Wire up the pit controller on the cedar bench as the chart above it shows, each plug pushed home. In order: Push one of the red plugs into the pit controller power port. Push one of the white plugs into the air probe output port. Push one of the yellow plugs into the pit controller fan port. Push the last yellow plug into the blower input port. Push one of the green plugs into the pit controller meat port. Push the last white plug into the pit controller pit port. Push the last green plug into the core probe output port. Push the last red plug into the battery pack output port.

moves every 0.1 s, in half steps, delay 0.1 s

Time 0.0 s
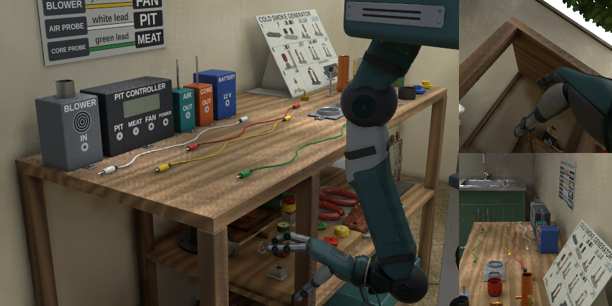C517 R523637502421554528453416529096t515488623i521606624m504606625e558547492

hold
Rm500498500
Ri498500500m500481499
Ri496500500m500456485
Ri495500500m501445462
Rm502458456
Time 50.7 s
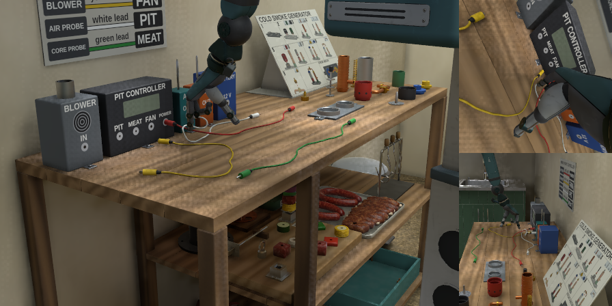C517 R486576569524596513408519534071t515488623i516604624m506543574e523436537

R528512504487546517500
R527512504488542516500
R520518502491530511500
R513522502494520508500
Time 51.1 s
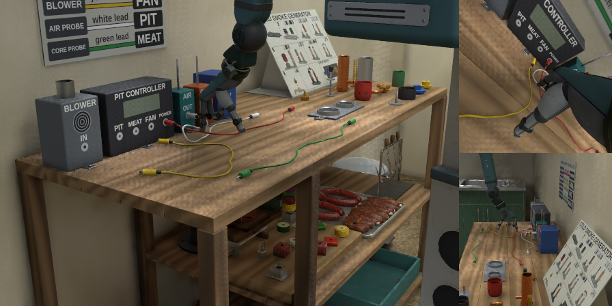C517 R491579569514599496422513561071t515488623i516604624m506543574e526438541

R507526502
R503526503
R501524502500500500500
R499518498
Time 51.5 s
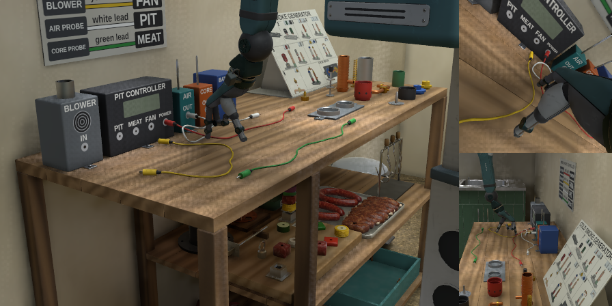C517 R493584569510599493427512567071t515488623i516604624m506543574e525442543

R494510489500498500500
R491504480500496500500
R486500469500494500500
R483500459500492500500
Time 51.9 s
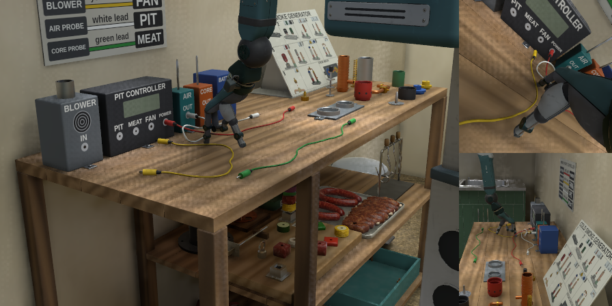C517 R492586567510599493426512567071t515488623i515605624m506543574e524444542

R481500454498490501500
R481500454498490501500i500502499
R481500454498490501500
R480500452498490501500
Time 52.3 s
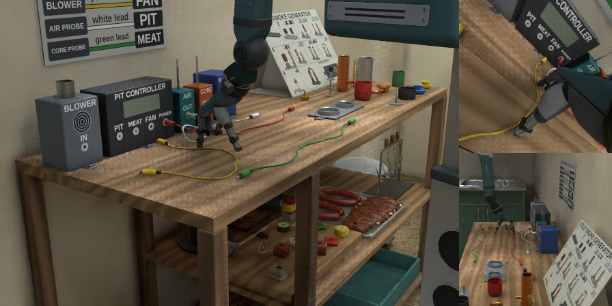C517 R488586559510599493422512562071t515488623i515605624m506543574e520444538

R482502451498490501500
R482502451498490501500i500504499
R482500451498492501500i500505498
R482500451498490501500
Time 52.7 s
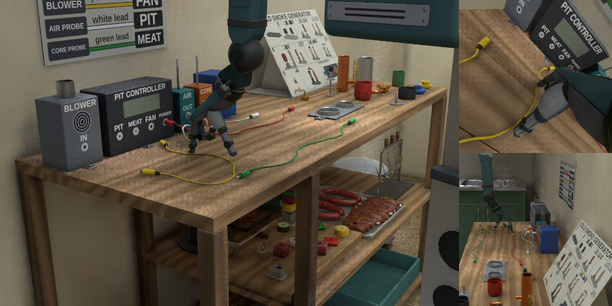C517 R485586549510599493418512556071t515488623i515604624m506543574e516444533

R484500450498490501500
R485500452498490501500i501499501
R485500452498490501500i500498501
R485498454498490501500
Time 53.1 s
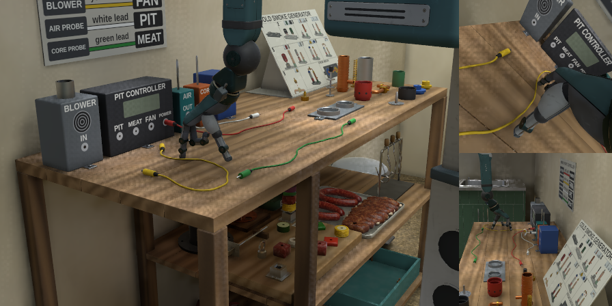C517 R481586540510599493415513550073t515488623i515608623m506543574e513443527

R490484461i500498501
R493472473498496501500
R498470486
R500478494500498500500
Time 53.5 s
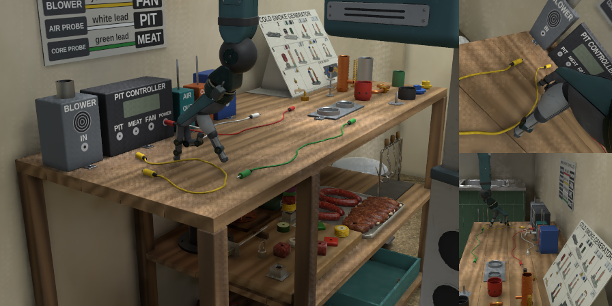C517 R479583532510599492412513546071t515488623i515606624m506543574e511440522

R499486498
hold
hold
hold
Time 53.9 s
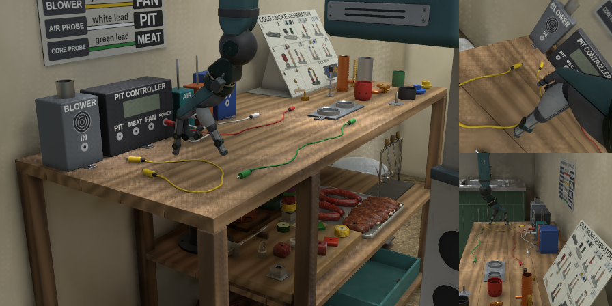C517 R479580532510599493412513545071t515488623i515605624m506543574e512437521

R496500506503496501500t500511501i500489501
R491498511507492502500
R482496523514484504500t500513501i500487500
R475492533521476506500t500510496i500487489
R467488546529468505500t500511490i500486484
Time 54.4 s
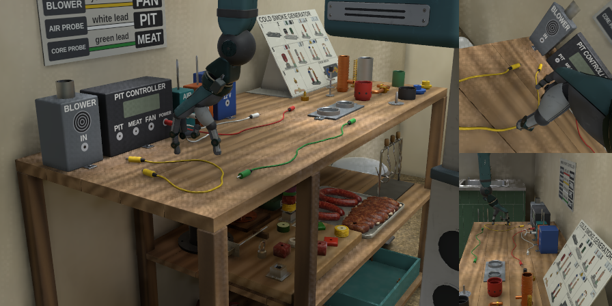C517 R477580534509600498409509541054t515499624i515593625m506543574e512438521

R460486553535462506500t501513483i501489484
R458488558542460506500t500509486i501491492
R458488558542462506500t500511491i501490497
R460490553539468504500t501511497i501495500
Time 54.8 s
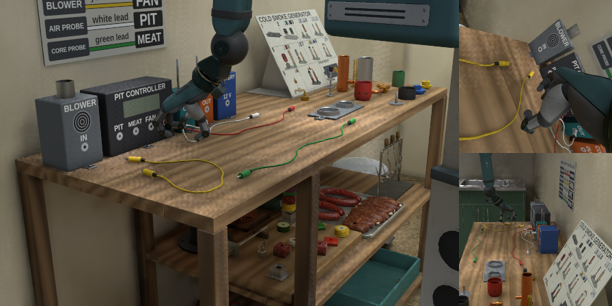C517 R469577545503597524401499517030t516514610i516576608m506543574e512439523

R465490543534472502500t501510499i501495500
R473494534530478501500t500500499i500498499
R479494528523482501500t500503498i501492497m500500497
R487498519517488501500t500499500i500499500m500501500
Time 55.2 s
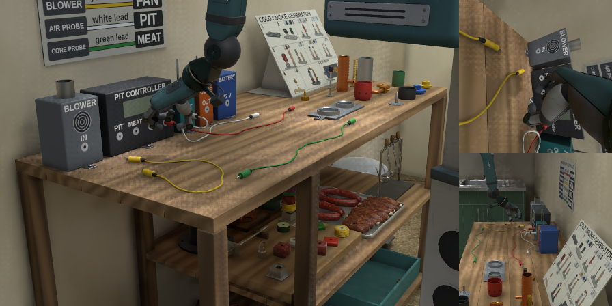C517 R461575556494588547400496496016t517525607i517569608m506543574e512443525

R491498511509494501500t501502500i500500501m500500501
R496498506504498501500t500503500i500497500m500500501
Rt501509497i502490496m500500497
R500500500t500501500i500501500m499500500
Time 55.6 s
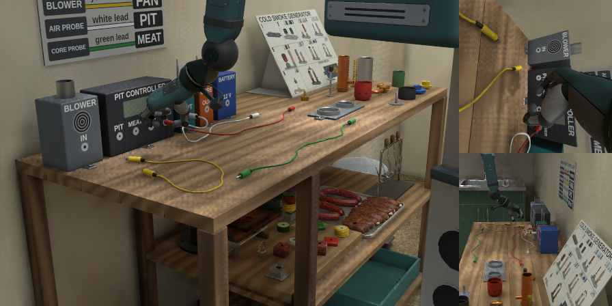C517 R459575559491584554401496490014t517526606i517566607m506543574e512444526

Rt500498501m500500501
hold
hold
hold
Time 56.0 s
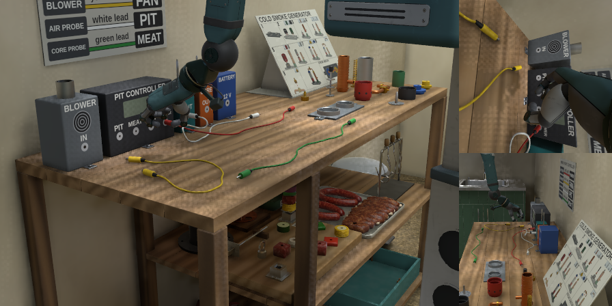C517 R459575559491584554401496489013t517527606i518567607m506543574e512444526

R499502490503496501500
R498506475504492501500
R496512455509486501500
R493518437511480503500
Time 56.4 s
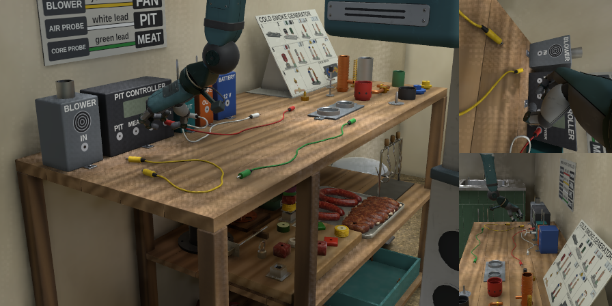C517 R459575556489583555401496486014t517526606i517567607m506543574e511445525

R491522425514476504500
R489526420516474505500
R488526418517472507500
R488524418517472507500
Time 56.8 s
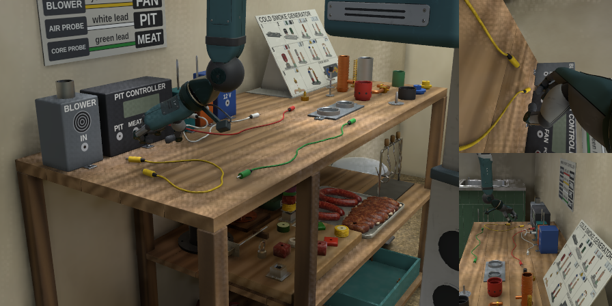C517 R456580541476576561405495468014t517526606i517567607m506543574e506450518

R490524421514474506500
R490528428512478505500
R492532448510484505500
R496536468505490503500
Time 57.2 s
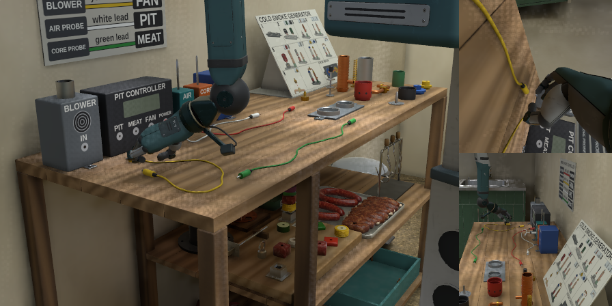C517 R454584527464569563411496454014t517526606i517567607m506543574e502458509

R500530485503496501500
R501522491
R501510496
hold
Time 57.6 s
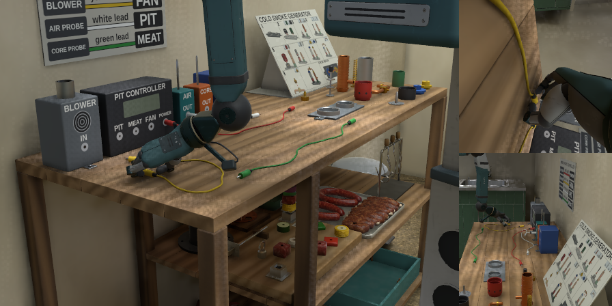C517 R453590523460567563414496449014t517526606i517567607m506543574e500465506

hold
R500502500500500500500t501505500i500496500
hold
Ri500496500
Ri500496500
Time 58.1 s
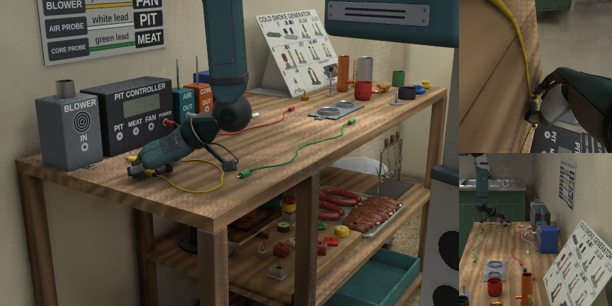C517 R453590523460567563414496449009t516530606i518564607m506543574e500465506

hold
Rt501502500
Rt501503500
Rt502504498i501494498m500500499
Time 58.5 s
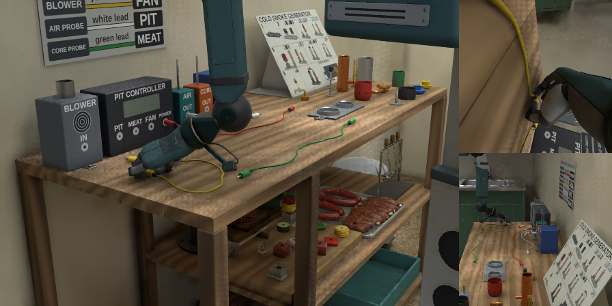C517 R453590523460567563414496449005t516532606i518561607m506543574e500465506

Rt502511495i502488494m500500497
Ri502488494
Rt501508497i502491496m500500497
R500500500495504497500t501507497m500500497
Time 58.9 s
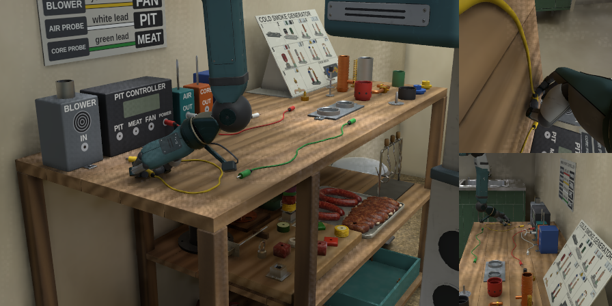C517 R453591523460567563414496449001t517534605i518559607m506544572e500465506

R498502501489506493500t501505498i501493497m500500497
R498502501484510490500t500502499i500495498m500500497
R500502500482512491500t500501499i500497498m500500497
R501502502480512492500t501500500i500498499m500500497
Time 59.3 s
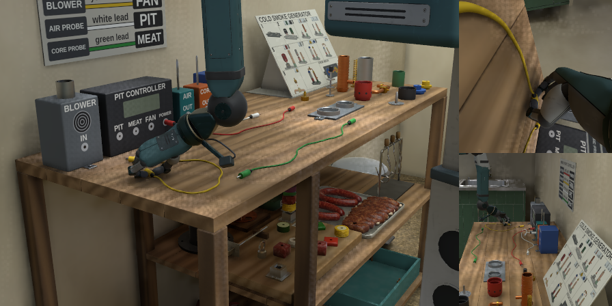C517 R453591523466574559411496454001t517534605i518558608m507544568e501463506

R501504502480514492500t500499500i500499499m500501498
R501502502482512491500m500501500
R500502500485510492500t500499501i500499500m500500502
Rt500499501m500499504
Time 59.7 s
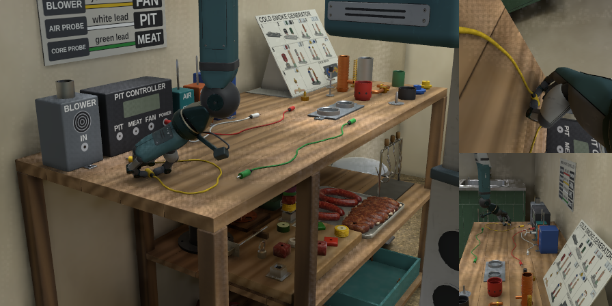C517 R453591523476582551407496463003t517533605i518559607m507544566e501459507

R500502500497502499500
hold
Rt501500500
Rt501502500i500498500m500500501
Rt501508497i501493497
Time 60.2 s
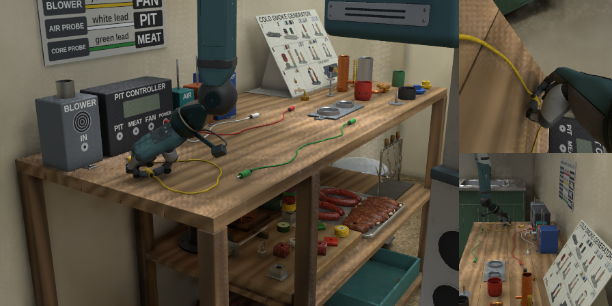C517 R453591522477584550407496464002t517533606i518558607m507543569e501458507

Rt502514493i502488493m500501499
Rt503517491i504484490m500500497
hold
Rt503518490i504483489m500500497
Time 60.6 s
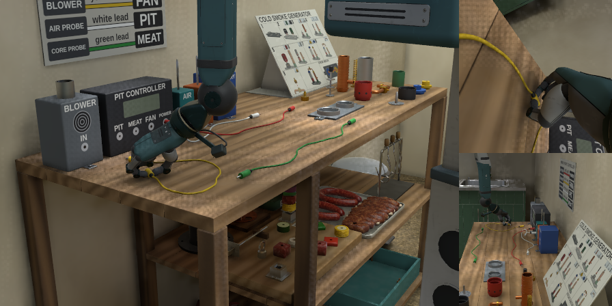C517 R453591522477584550407496464001t517534606i518558607m507544568e501458507

Rm500500497
hold
Rm500501498
R501502502
R503492501
R503480503
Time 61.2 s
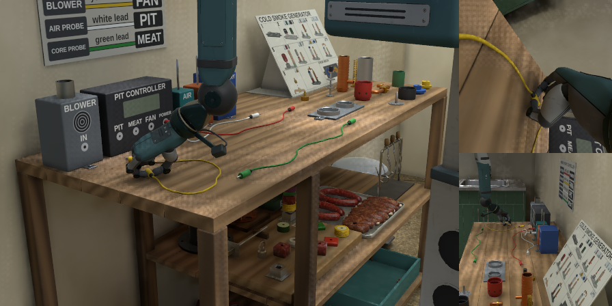C517 R453591522477584550407496464001t517535606i518558608m507544564e501458507

R503458510501500497500t501516491i503484490m500501499
R504444520506498492500t501512493i503488493m500501498
R511442541513492483500t500508496i501492496
R518450563519488473500
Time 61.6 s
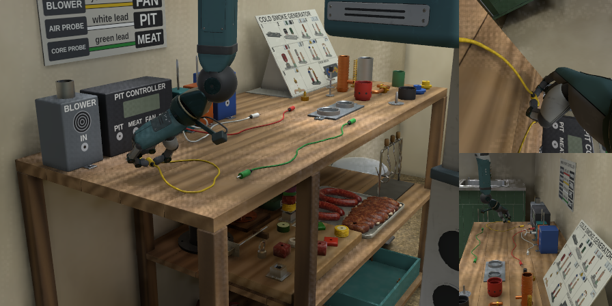C517 R454584524479584551407499464001t518535606i522557608m507545563e503450508

R523462585523482465500i496492495
R525472599523478459500t503509495i501489493m500500501
R525482605520476458500t503512494i503488492
R525492605518474457500t502514493i503486491
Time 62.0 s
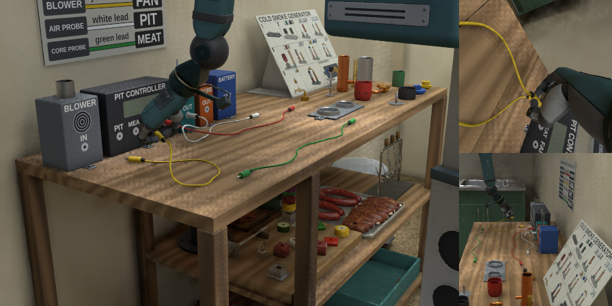C517 R459575540491578562415526455001t517535606i519557608m507546562e509440515

R526504601512472458500t502515491i503485490
R522516594509474463500t502517490i504484489
R503522583505476471500
R485522572503480476500
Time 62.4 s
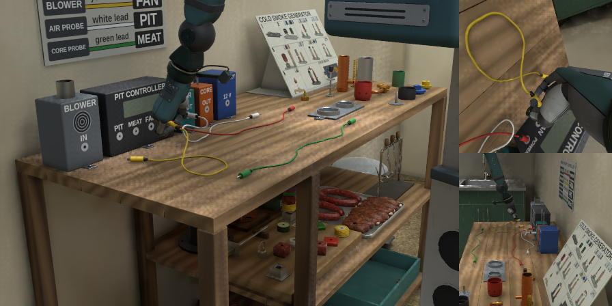C517 R464575558500574568433550445001t518535606i518557608m507546563e513440525

R471520555501484483500
R467520540501488489500
R474516525501494496500
R484510516501496497500
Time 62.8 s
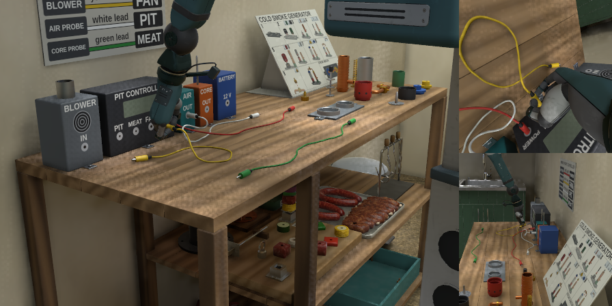C517 R459580572501573569451560437001t518535606i518557608m507546563e512450530

R494504506t501515492i503485490
Rt501511495i503488493m500500499
Rt500507497i501492495
hold
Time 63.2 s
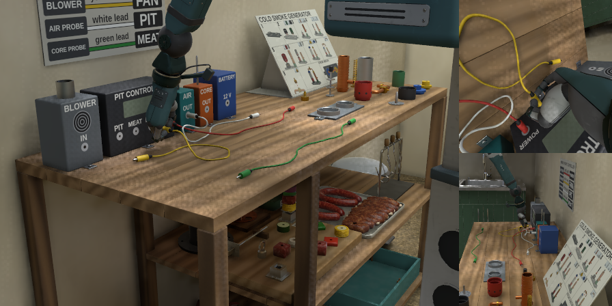C517 R457581574501572569453561436001t518535606i519557608m507546563e512453530

hold
R494500506497502497500i502492495
R487500511493504492500
R483502514493506490500
